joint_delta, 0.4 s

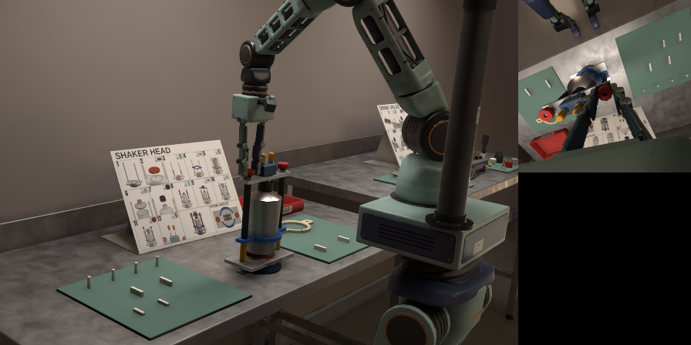R joints -49 30 -53 109 29 56 170, 477 59 278, 0 1 -100, 13 99 1, 31. Torso joints 442. Base. Camera -506 1277 619, 60 -77 -22, -78 -63 7

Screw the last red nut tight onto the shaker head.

R405606334497639574515470 T501 B500500500
